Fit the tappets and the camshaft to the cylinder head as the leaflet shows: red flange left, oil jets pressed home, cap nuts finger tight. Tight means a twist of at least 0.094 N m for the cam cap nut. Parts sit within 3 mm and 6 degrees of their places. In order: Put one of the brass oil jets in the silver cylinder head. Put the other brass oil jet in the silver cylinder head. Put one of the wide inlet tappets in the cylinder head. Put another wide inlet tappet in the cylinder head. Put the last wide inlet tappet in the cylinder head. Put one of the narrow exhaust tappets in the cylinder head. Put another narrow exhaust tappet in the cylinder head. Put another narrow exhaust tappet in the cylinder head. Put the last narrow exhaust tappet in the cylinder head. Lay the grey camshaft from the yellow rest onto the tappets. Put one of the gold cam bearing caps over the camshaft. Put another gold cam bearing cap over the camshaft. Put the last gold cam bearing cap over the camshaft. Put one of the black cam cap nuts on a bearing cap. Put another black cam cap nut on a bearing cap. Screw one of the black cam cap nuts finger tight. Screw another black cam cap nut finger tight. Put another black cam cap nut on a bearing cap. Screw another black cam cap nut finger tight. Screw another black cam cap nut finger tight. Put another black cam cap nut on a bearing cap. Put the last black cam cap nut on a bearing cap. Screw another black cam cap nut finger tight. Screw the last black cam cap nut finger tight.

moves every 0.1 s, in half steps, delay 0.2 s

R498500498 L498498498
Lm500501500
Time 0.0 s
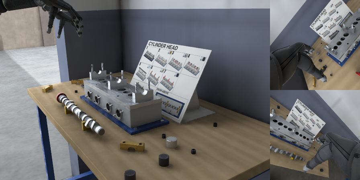C517 R440517482500600500595500532080t513490603i518589604m503589605r489590602l476588586e423474398 L420532581500600500405500469081t513510603i518411604m503410605r489410602l476412586e324498589

Li498500500m500516499r500509501l500502501
R498498496 Li497500500m500537488r500536496l502520506
Li496500500m501547468r502553473l505545497
Li497500500m502534463r502543457l506551473
Lr502519463l503531461
Ll502509469
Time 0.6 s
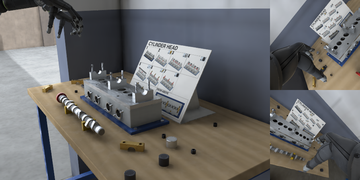C517 R440517482500600500595500532080t513490603i518589604m503589605r489590602l476588586e423474398 L420532581500600500405500469064t513510603i514411604m504456583r490458587l479448589e324498589

Lm500501495l500500489
Lm500500496r500500496l501500496
Rm500499500 Lr500500498
Ri498500500m500484499r500491501l500498501 Lr500500498
Ri496500500m500463488r500464495l502480506
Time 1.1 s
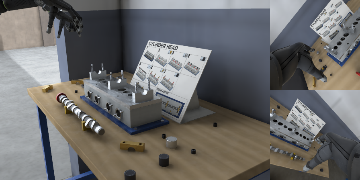C517 R440517482500600500595500532080t513490603i518589604m503589605r489590602l476588586e423474398 L420532581500600500405500469061t513511603i513411604m505463563r491467557l482468552e324498589

Ri496500500m501454468r502447473l505455497
Ri497500500m502466463r502458456l506449473 Lr500499499
Rr502481463l503469461
Rl501491471
Rm500499495l500500487
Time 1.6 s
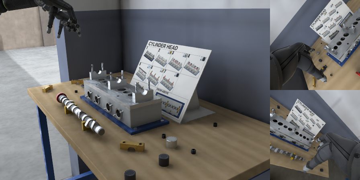C517 R440517482500600500595500532061t513490603i513589604m505538571r491534568l482535573e423474398 L420532581500600500405500469061t513511603i513411604m505463563r492466556l482467551e324498589

Rm500500496r500501496l501500495
R498494498 L498494496
R498482498r500500498e502482500 L498480496e502480500
R498464498e502464500 L498462498e502462500
R498448496e500450500 L498446498e502448500
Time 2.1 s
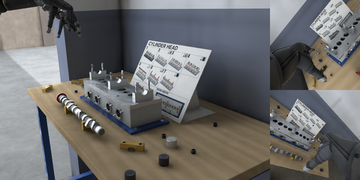C517 R440517482500600500595500532061t513489603i513589604m505537563r491534556l482533550e423474398 L420531581500600500405500469061t513511603i513411604m505463563r492466556l482467551e324498589

R498438496e498448500 L498438498e502442498
R498440496e500450500 L498440496e502444498
R498444498e500450502 L498444496e502446498
R498450498e502452500 L498450496e500450500
R498460498e502452500 L498458498e500454502
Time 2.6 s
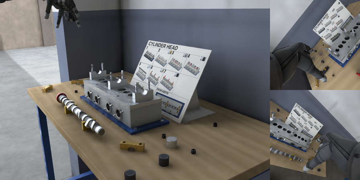C517 R440505482500600500595500532061t513489603i513589604m505537563r492533556l482533550e423464398 L420519581500600500405500469061t513511603i513411604m505463563r492466556l482467551e324487588

R498476498e504466500 Le500468502
hold
hold
L498496498
hold
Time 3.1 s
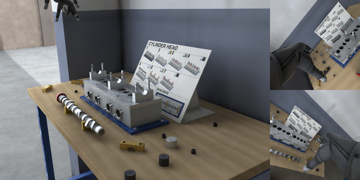C517 R440498482500600500595500532061t513489603i513589604m505537563r492533556l482533550e423455398 L420513581500600500405500469061t513511603i513411604m505463563r492466556l482467551e324479589

hold
R498498496
B506497507
B518492522
B530487538
B539483549
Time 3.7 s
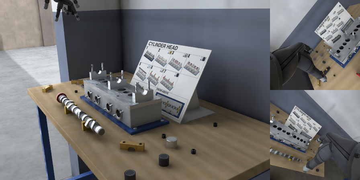C517 R440498483500600500595500532061t513489603i513589604m505537563r492533556l482533550e424455399 L419513582500600500405500468061t513511603i513411604m505463563r492466556l482467551e324479588

B544481553
B543482551
B535486542
B522491528
hold
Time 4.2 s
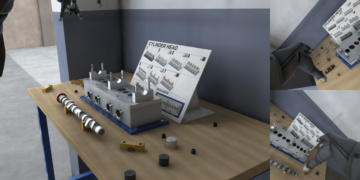C517 R460499499499600500588501548061t513489603i513589604m505537563r492533556l482533550e457455414 L422513593499600500412499452061t513511603i513411604m505463563r492466556l482467551e325479583

hold
hold
hold
hold
hold
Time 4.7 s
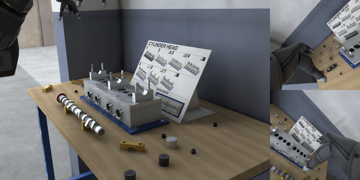C517 R461498504500600500585500553061t513489603i513589604m505537563r492533556l482533550e465455419 L418512596501600500415500448061t513511603i513411604m505463563r492466556l482467551e324479581

hold
hold
hold
hold
hold
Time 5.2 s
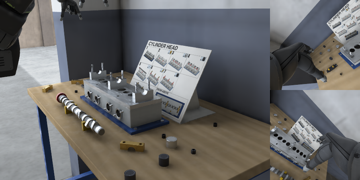C517 R463498505500600500585500553061t513489603i513589604m505537563r492533556l482533550e465455419 L420513597500600500415500448061t513511603i513411604m505463563r492466556l482467551e325479581

hold
hold
L494498499
L488500505500498498500e492504497
L481504512500496498500e486506495
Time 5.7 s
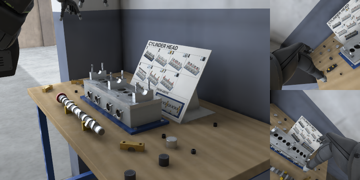C517 R463498505500600500585500553061t513489603i513589604m505537563r492533556l482533550e465455419 L420513597500600500415500448061t513511603i513411604m505463563r492466556l482467551e325479581

L476506520500494498500e480508494
L470510525500492498500e476514494
L465514529500492498500e472518494
L463520529498492498500e471520491
L461524529496492498500e470528493
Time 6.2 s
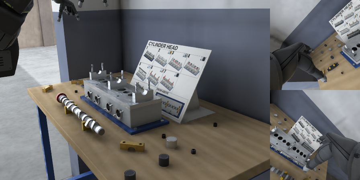C517 R463498505500600500585500553061t513489603i513589604m505537563r492533556l482533550e465455419 L416514600502600499417501445061t513511603i513411604m505463563r492466556l482467551e321481580

L461532529496492496500e470536493
L466538525494494495500e472540496
L470544519494496495500e476546498
L479548514494500495500e482552502
L489552507494502495500e489560507
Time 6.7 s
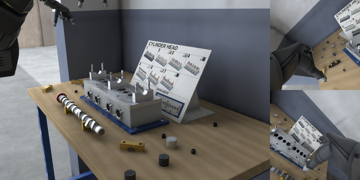C517 R463498505500600500585500553061t513489603i513589604m505537563r492533556l482533550e465455419 L408521608505600496420502440061t513511603i513411604m505463563r492466556l482467551e314488579

L500554500494506497500e501558512
L511556493494510497500e509554515
L519554488494512497500e511546515
L528550482496514498500e517542518
Re502502502 L532544479500516500500e522538518
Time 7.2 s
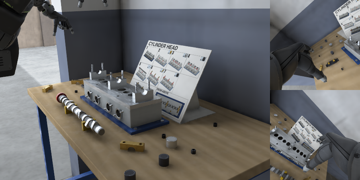C517 R463498505500600500585500553061t513489603i513589604m505537563r492533556l482533550e465455419 L406533610509599491418502442061t513511603i513411604m505463563r492466556l482467551e311500580

L534540477502518502500e526528520
L534534477504520502500e528520519
L532530477506518503500e527510516
L530524479508518503500e525504516
L526518480508516503500e525502514
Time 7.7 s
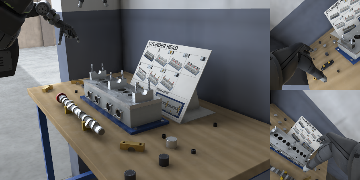C517 R463498505500600500585500553061t513489603i513589604m505537563r492533556l482533550e465455419 L413543606507599489412501453061t513511603i513411604m505463563r492466556l482467551e316508584

L522516484508516505500e523500512
L517514487510514505500e521498510
L513510491510512505500e517496510
L509506493508508505500e513500507
L507504495508506503500e512502505
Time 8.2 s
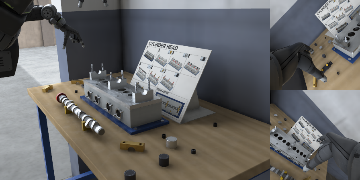C517 R463498505500600500585500553061t513489603i513589604m505537563r492533556l482533550e465455419 L419548603503600495406501465061t513511603i513411604m505463563r492466556l482467551e322509587

L504502496506504503500e510502505
L502500498504504502500e508500505
Le506500503
Le504500502
Le502500502
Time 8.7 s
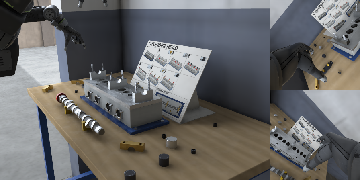C517 R463498505500600500585500553061t513489603i513589604m505537563r492533556l482533550e465455419 L421550602500600500405500470061t513511603i513411604m505463563r492466556l482467551e324508588

Le502500502
Le502500502
Le502500502
Le502500502
L498498496e502500502
L499496494e500500500
Le502500500
Le502502502
Le502502502
Le502500502
Le502500502
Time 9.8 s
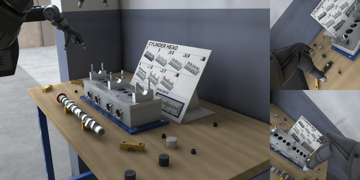C517 R463498505500600500585500553061t513489603i513589604m505537563r492533556l482533550e465455419 L420549602500600500404500471061t513511603i513411604m505463563r492466556l482467551e324508588

hold
hold
R516520501t500503501i500498501e494494499 L501522512t500497501i500502501
R537542507500498500500t500508501i500492501e492492499 L503546528t500492501i500508501
R566562508t500511501i500489501e502502498 L506572545t500489501i500511501
R586572504500496500500t500512500i500488500e522524496 L507588553t500488500i500512500
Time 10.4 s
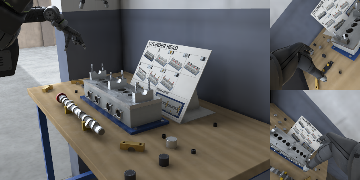C517 R464500505500600500585500553058t513491604i513588604m505537563r492533556l482532550e465455419 L421552603500600500404500471059t513509604i513412604m505463563r492466556l482467551e324509588

R595580492502496500500t500504500e537542487 L509598555502500498500t500489500
R594586480502494498500t500505500i500499499e548562478 L509602553t500488500i500508499
R589588470t500506500i500497500 L507602553t500492500i500511500
R582592461500496498500t500515499i500488500m500500498r500501498l500501499 L505598553t500491499m500500499r500500499l500500499
R577594453500494498500t500501500i500497500m500500499r500501500l500501500 L504584543t499500500i500501500m500500499r500500499
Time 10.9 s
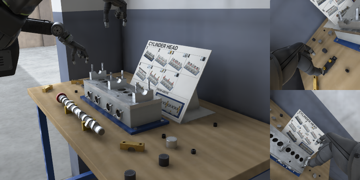C517 R484518505499600500583501556039t513504605i513574605m505537563r492533556l482532550e470460417 L423573616500600499404500471032t513491605i513430605m505463563r492466556l482467551e329512590

R571596446500494500500i500503500m500500501 L503566530t500498500i500502500m500500501r500501500
R567594442500494500500m500500501r500500501l500500501e527582448 L501538516t500495500i500508499m500501500r500500501
R564594437e521584446 L499516506t502481496i502521495m500500498r500499498l500499498
R560594433500496498500e513584443 Lt500499500i499500500m500499500r500499500l500500501
R556594431502496498500e505582442 Lm500500501l500500501
